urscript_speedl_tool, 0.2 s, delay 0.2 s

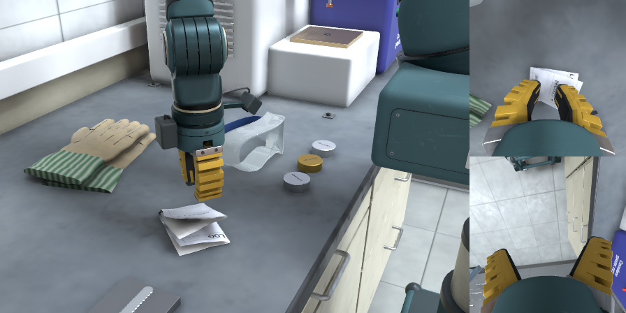R 595 186 1062, 0 100 0, -89 0 46, 87. L -50 364 634, 1 100 0, 40 0 -92, 25. Camera 1229, 0 45 89, 100 1 0

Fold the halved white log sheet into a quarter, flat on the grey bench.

speedl(in_tool([0.000, 0.000, 0.000, 0.00, 0.00, 0.00]), a=5) # right
rq_move(1) # right
speedl(in_tool([0.001, -0.003, 0.000, 0.00, 0.00, 0.00]), a=5) # left
rq_move(170) # left
